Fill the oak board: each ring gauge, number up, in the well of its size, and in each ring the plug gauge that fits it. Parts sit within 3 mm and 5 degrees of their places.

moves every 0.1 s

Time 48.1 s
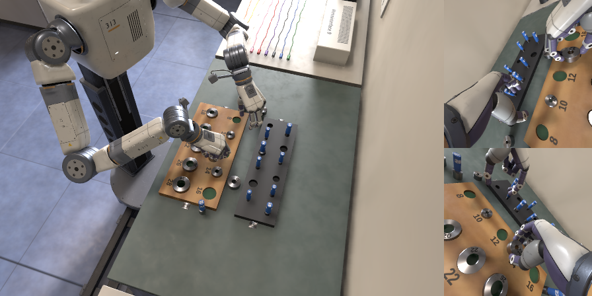C555 R493738405499600500600501506030t516524624i524569625m506569625r490542556l478541551e397721385 L522732438499600499445501584051t515486624i524420625m506420625r490459566l479461560e511710541

R524511526500493499500 L529506547501485500500
R514513515500496499500 L529510547501485500500
R505512506 L526514544501486500500
L522517538501488499500
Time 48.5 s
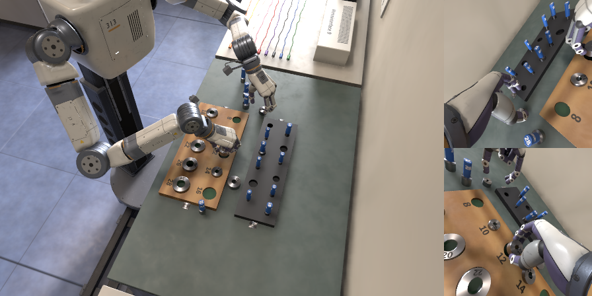C555 R502743415500600500599500514030t516524624i524569625m506569625r490542556l478541551e404722389 L536736460499600500427500568052t515486624i524420625m506419625r490459566l479461560e509706558

L517519527500491499500
R499500499 L509520515500495500500
L503516505
hold
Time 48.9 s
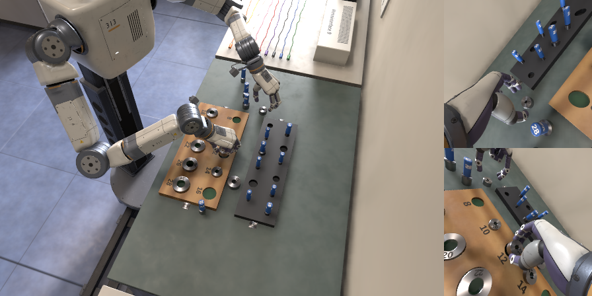C555 R502744415500600500599500514030t516524624i524569625m506569625r490542556l478541551e403722389 L540744468500600500421500562052t515486624i524420625m506419625r490459566l479461560e506705565

L500502499
hold
hold
R501502501498500508500 L499506500
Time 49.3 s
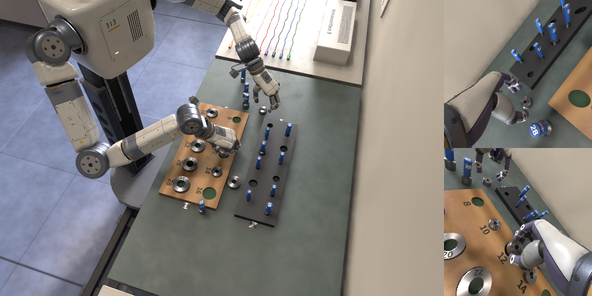C555 R502744415499600500599501514030t516524624i524569625m506569625r490542556l478541551e403722389 L540744468500600500421500562052t515486624i524420625m506419625r490459566l479461560e506705565

R501504501497500514500 L499512500t500499500
R502504501497500511500 L500515501t500494500i500503500m500502500r500500499l500500499
R501504500 L501514501t500495500i500505500m500504500r500501500l500500499
R502503500500500501500 L499510500t500495500i500505500m500505500l501500500
